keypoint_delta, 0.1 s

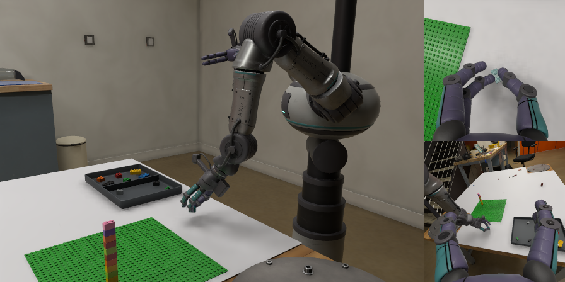R 21 14 985, -57 16 -81, -80 12 59, 83, tips 0 -50 96, 8 49 97, -8 49 97. L -40 320 737, -56 81 18, 61 24 76, 7, tips 0 9 98, 8 -14 97, -8 -3 95. Camera 352, 0 23 97, 100 -1 0

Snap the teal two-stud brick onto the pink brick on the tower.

L496469486490497489500500498t500493498i500500500m500513492
